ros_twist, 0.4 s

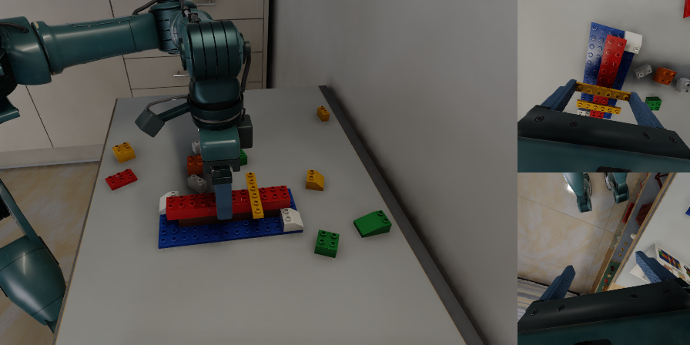R 351 -34 285, 0 0 -100, 0 100 0, 110. L 363 420 84, 0 0 -100, -83 56 0, 95. Base. Camera 691 183 463, -54 52 -66, 68 73 2

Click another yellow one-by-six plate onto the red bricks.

right_twist: {linear: {x: 0.000, y: 0.000, z: 0.000}, angular: {x: 0.00, y: 0.00, z: 0.00}}
right_gripper: {position: 0.110}
left_twist: {linear: {x: 0.000, y: 0.000, z: -0.015}, angular: {x: 0.00, y: 0.00, z: 0.00}}
left_gripper: {position: 0.085}
cmd_vel: {linear: {x: 0.000, y: 0.000}, angular: {z: 0.000}}
